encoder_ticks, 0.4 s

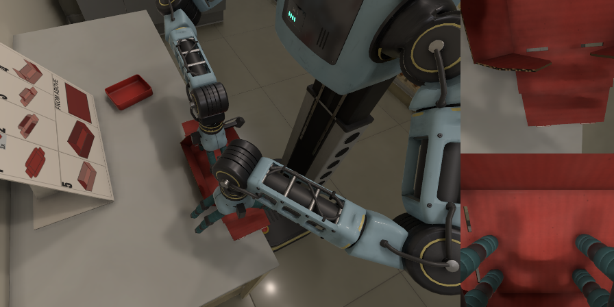R joints 60 18 -95 102 59 -83 -2, 342 6 16, 0 0 -100, 1 100 0, 69, tips 18 -43 131, 19 42 131, -19 42 131, -19 -42 131. L joints 28 50 -52 120 52 -94 49, 371 194 46, 1 -1 -100, -99 11 -1, 112, tips 19 88 118, 19 -88 118, -19 -87 118, -19 87 118. Torso joints 793. Base. Camera 483 386 633, -26 -49 -83, -90 43 3
2736,2251,970,3209,2724,1103,2021,69,18,-43,131,19,42,131,-19,42,131,-19,-42,131,2372,2618,1458,3413,2643,979,2607,112,19,88,118,19,-88,118,-19,-87,118,-19,87,118,793,0,0,2048

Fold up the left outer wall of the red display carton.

2730,2249,964,3196,2719,1111,2016,71,18,-42,132,19,46,131,-19,41,131,-19,-43,132,2344,2836,1492,3517,2757,1068,2226,112,19,88,117,19,-88,118,-19,-87,118,-19,88,118,793,0,0,2048
